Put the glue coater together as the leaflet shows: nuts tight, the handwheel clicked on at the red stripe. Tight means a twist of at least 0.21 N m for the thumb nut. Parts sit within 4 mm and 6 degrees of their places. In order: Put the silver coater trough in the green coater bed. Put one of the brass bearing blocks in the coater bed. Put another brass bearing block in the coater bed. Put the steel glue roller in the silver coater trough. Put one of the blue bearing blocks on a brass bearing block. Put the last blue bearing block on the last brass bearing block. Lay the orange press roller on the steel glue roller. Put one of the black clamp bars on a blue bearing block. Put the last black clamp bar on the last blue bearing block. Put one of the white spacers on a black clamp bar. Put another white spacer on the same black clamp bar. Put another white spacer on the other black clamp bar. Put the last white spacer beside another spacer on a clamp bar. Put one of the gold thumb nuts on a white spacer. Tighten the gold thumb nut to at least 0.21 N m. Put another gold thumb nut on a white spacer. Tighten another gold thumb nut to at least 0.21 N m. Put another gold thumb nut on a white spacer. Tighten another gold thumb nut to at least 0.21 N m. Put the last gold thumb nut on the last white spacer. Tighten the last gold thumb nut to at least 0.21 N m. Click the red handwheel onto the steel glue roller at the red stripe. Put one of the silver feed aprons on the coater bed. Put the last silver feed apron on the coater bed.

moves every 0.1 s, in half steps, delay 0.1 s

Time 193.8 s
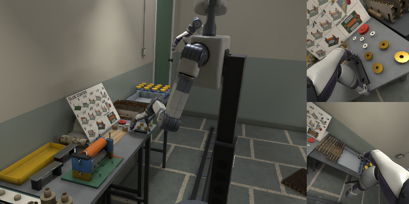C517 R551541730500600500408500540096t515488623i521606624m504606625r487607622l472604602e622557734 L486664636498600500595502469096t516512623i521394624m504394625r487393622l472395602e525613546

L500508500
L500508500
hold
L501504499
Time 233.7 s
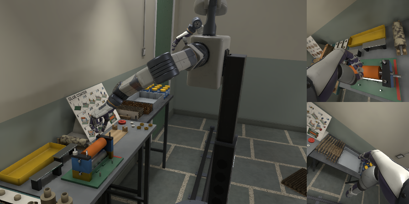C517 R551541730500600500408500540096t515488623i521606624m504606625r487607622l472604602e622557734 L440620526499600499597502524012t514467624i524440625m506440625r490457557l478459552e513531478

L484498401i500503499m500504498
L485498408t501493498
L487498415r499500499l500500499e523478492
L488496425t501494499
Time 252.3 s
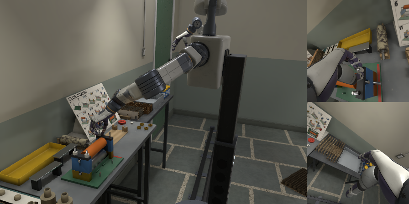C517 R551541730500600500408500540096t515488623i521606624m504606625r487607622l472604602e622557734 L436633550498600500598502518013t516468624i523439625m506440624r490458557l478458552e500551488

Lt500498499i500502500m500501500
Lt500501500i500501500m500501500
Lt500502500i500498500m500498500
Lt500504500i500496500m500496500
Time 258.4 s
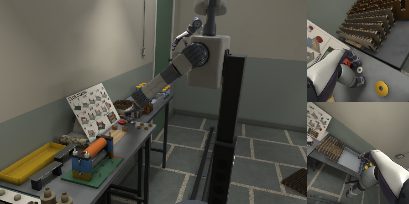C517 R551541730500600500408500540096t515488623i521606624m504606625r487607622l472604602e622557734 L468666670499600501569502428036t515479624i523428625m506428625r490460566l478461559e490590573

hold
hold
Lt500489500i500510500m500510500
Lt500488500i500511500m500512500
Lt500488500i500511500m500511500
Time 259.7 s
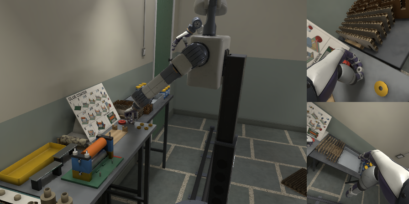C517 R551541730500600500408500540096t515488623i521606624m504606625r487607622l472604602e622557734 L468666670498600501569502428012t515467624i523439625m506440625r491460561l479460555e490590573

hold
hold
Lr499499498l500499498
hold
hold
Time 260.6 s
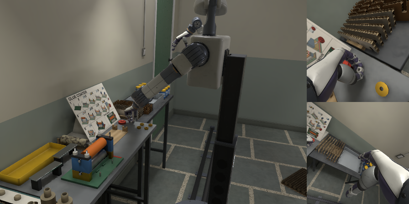C517 R551541730500600500408500540096t515488623i521606624m504606625r487607622l472604602e622557734 L468662669498600501571502430011t515466624i524440625m506440625r490459556l478458551e489589572

L497446489500492500500t500492498m500506498e478480483
L497442475499490499500
L494446448499486499500
L491454428500486500500
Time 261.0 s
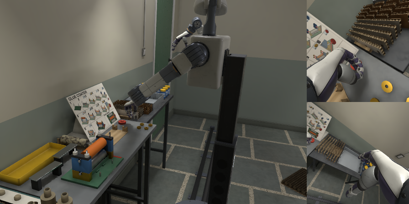C517 R551541731500600500408500540096t515488623i521606624m504606625r487607622l472604602e622557734 L467650664499600501576502435009t516465624i524442625m506440625r490457556l478458551e484586565

L488462411500486500500
L488466402500486500500e487484412
L487468401499484499500e488478411
L486468402499484499500e495478412
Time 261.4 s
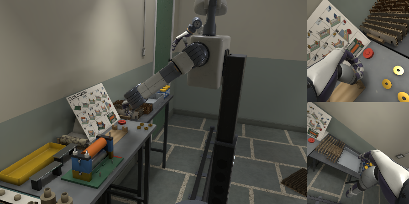C517 R551541730500600500408500540096t515488623i521606624m504606625r487607622l472604602e622558734 L464642644498600501583502444009t516465624i524442625m506440625r490457556l478458551e482583547

L486466402499484499500e500476411
L488466405500486500500e504472415
L490468404500486500500e508470417
L490468401499486499500e512466415
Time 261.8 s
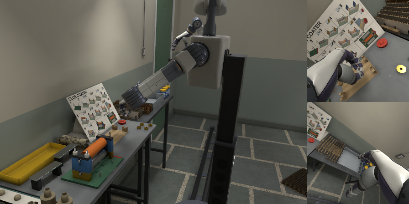C517 R551541730500600500408500540096t515488623i521606624m504606625r487607622l472604602e622558734 L462635624498600501588502453009t516465624i524442625m506440625r490457556l478458551e483577528

L490468401499484499500e517462417
L491468402500486500500e521458418
L491468402500486500500e525454417
L488468402499486499500t498494498e529450421
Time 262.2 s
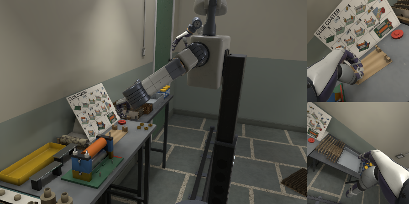C517 R551541730500600500408500540096t515488623i521606624m504606625r487607622l472604602e622558734 L460628603498600501593502463009t516465624i524442625m506440625r490457556l478458551e487568510

L487470401499484499500t498495499i499501500e533444423
L486472399499486501500t498496499m501505498e539440425
L486476399499492501500r500500501l500500501e545432426
L484478401500496500500
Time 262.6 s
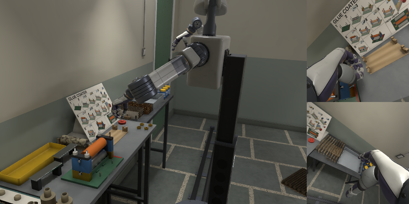C517 R551541730500600500408500540096t515488623i521606624m504606625r487607622l472604602e622558734 L457622582497600500596502472010t515466624i523442625m507440625r490457556l478458551e495555494

L484482401
L484488401
L484494406
L484496412
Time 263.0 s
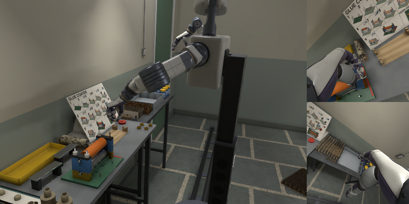C517 R551541730500600500408500540096t515488623i521606624m504606625r487607622l472604602e622558734 L453619561498600500596502472010t515466624i523442625m507440625r490457557l478458551e507540482

L485498422
L489500435
L493510453
L495520469
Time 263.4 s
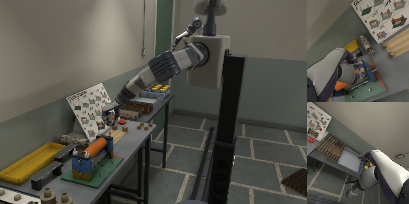C517 R551541730500600500408500540096t515488623i521606624m504606625r487607622l472604602e622557734 L451620547498600500596502472010t515466624i523442625m507440625r490457557l478458551e514532478

L496524484
L497520494
L500512500
hold
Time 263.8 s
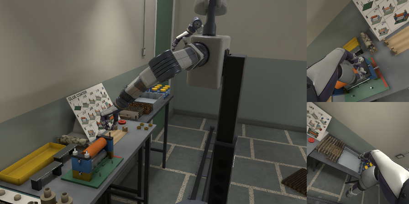C517 R551541730500600500408500540096t515488623i521606624m504606625r487607622l472604602e622557734 L450624545498600500596502472010t515466624i523442625m507440625r490457557l478458551e513533478

hold
L500500500
hold
L499504499
L499506499
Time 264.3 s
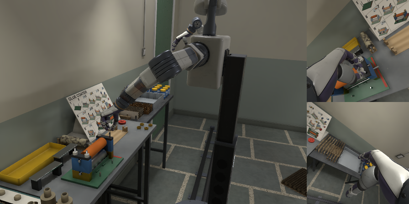C517 R551541730500600500408500540096t515488623i521606624m504606625r487607622l472604602e622557734 L450624545498600500596502472010t515466624i523442625m507440625r490457557l478458551e513533478

L499506499
L500506500
L501508499t500494498i501500500r500501501
L501510499
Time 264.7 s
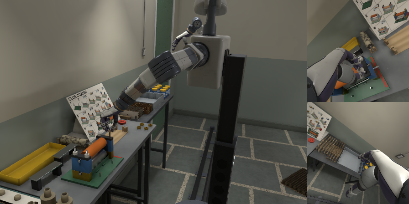C517 R551541730500600500408500540096t515488623i521606624m504606625r487607622l472604602e622557734 L450626545498600500596502472010t515466624i523442625m507440625r490457557l478458552e513533478

L500510500
L500510500
L500510500
L499510501
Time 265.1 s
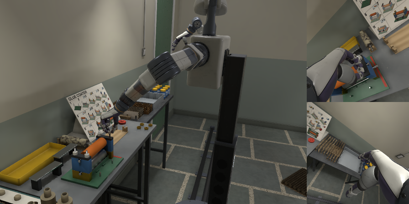C517 R551541730500600500408500540096t515488623i521606624m504606625r487607622l472604602e622557734 L450628544498600500596502472010t515466624i524442625m507440625r490458558l478458552e512534478

L499510501
L499510499
L500512500
L500512500
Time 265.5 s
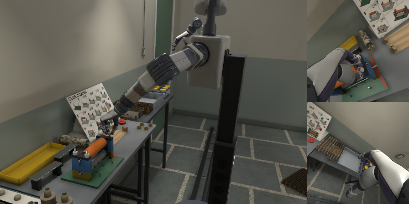C517 R551541730500600500408500540096t515488623i521606624m504606625r487607622l472604602e622557734 L450630544498600500596502472010t515466624i524442625m507440625r490458558l478458552e511536479

L500512500
L500512500
L501510501
L501508501
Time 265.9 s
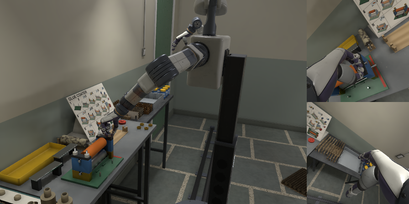C517 R551541730500600500408500540096t515488623i521606624m504606625r487607622l472604602e622557734 L450632545498600500596502472010t515466624i524442625m507440625r490458558l478458552e511537479

L500506500
hold
hold
hold
Lt500497500m500503499
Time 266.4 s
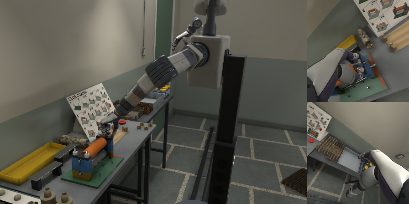C517 R551541730500600500408500540096t515488623i521606624m504606625r487607622l472604602e622557734 L450633545498600500596502472010t515466624i524442625m507440625r490458558l478458552e510538479

Lt501500500m500501500
Lt500502500i500498500m500498500
Lt500504500i500495500m500496500
Lt499510499i501488500m500489499r500500502l500501501
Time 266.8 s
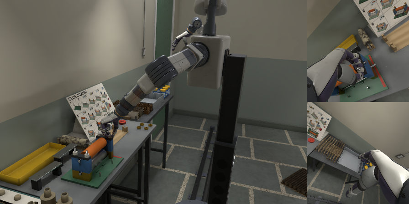C517 R551541730500600500408500540096t515488623i521606624m504606625r487607622l472604602e622557734 L450633545498600500596502472015t516469624i524440625m507438625r490458558l478458552e510538479

Lt499509500i500490501m500490500r500500503l501502503
Lt500506500i500493500m500494500r500501504l501503504
Li499498500r500500504l501501505
Lm499500500
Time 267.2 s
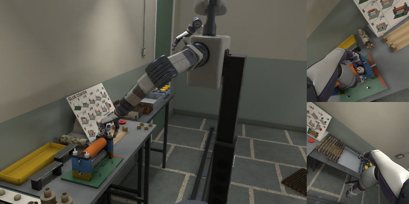C517 R551541730500600500408500540096t515488623i521606624m504606625r487607622l472604602e622557734 L450633545498600500596502472033t515477624i524430625m507429625r490459562l479461556e510538479

Lr500500502l500500503
Lr500500502
Ll500500502
L500494500r500501501
L499482501500498500500
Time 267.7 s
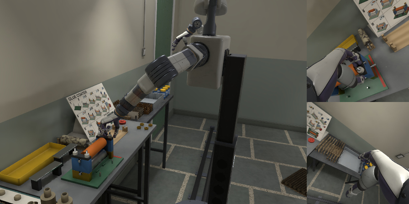C517 R551541730500600500408500540096t515488623i521606624m504606625r487607622l472604602e622557734 L450633545498600500596502472033t515477624i524429625m506429625r490459565l479461560e511537479

L500468503500494500500r500501501
L503456506500490500500
L507458524500488500500
L512470550500486500500
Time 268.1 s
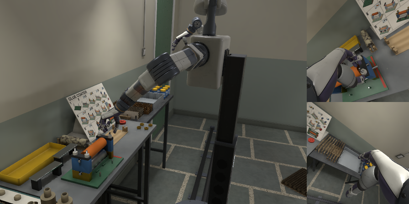C517 R551541730500600500408500540096t515488623i521606624m504606625r487607622l472604602e622557734 L451625547498600500598502479033t515477624i524429625m506429625r490460566l479461560e512535479

L519488574499484499500
L523500587499482499500
L526506595500482500500e441574549
L527508596500482500500
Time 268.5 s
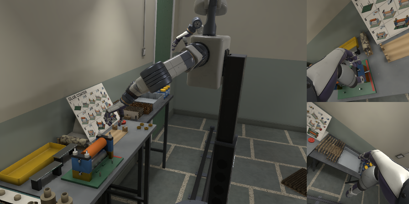C517 R551541730500600500408500540096t515488623i521606624m504606625r487607622l472604602e622557734 L456624564498600500600502491033t515477624i524429625m506429625r490460566l479461560e502547486

L529510598500482500500
L530516597500482500500
L530520599500480500500
L530520597500480500500
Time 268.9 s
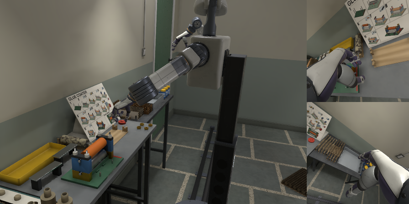C517 R551541730500600500408500540096t515488623i521606624m504606625r487607622l472604602e622557734 L462627584498600500600502505033t515477624i524429625m506429625r490460566l479461560e491566503

L531518598500482500500e466574611
L531518595499482499500e475564614
L530518597500482500500e485560616
L530520597500482500500e494558617
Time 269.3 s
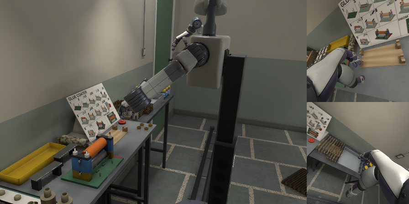C517 R551541730500600500408500540096t515488623i521606624m504606625r487607622l472604602e622557734 L468631605499600500598501519033t515477624i524429625m506429625r490460566l479461560e486580527

L529520595500482500500e502550616
L527522594500482500500e509542615
L529522595500482500500e517536615
L530522597500482500500e523530615
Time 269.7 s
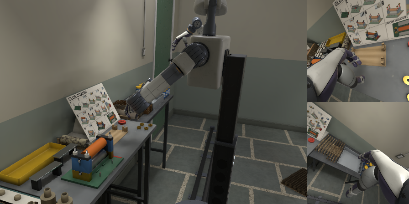C517 R551541730500600500408500540096t515488623i521606624m504606625r487607622l472604602e622557734 L474635625499600499595501532033t515477624i524429625m506429625r490460566l479461560e487590551

L527524594500482500500e528524609
L526534589500480500500e536520605
L523546575500484500500e539516585
L518556555501492501500e535514558
